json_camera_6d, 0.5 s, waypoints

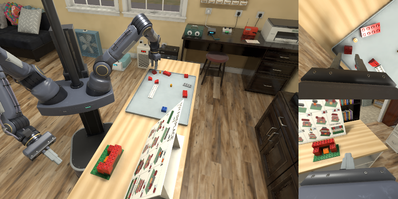R -371 253 677, 74 67 4, -49 58 -66, 0. L 40 -270 1352, 0 76 66, 51 56 -65, 43. Base. Camera 765, 0 -75 -66
{"right": {"position": [-0.371, 0.253, 0.677], "rotation": [0.465, -0.466, -0.753, -0.486, 0.577, -0.656], "gripper": 0.000}, "left": {"position": [0.040, -0.270, 1.352], "rotation": [0.859, -0.334, 0.388, 0.512, 0.564, -0.648], "gripper": 0.043}, "base": [0.000, 0.000, 0.000]}

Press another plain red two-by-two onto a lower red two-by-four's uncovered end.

{"right": {"position": [-0.371, 0.253, 0.676], "rotation": [0.464, -0.466, -0.754, -0.486, 0.578, -0.656], "gripper": 0.001}, "left": {"position": [0.041, -0.261, 1.365], "rotation": [0.854, -0.345, 0.390, 0.521, 0.568, -0.638], "gripper": 0.043}, "base": [0.000, 0.000, 0.000]}
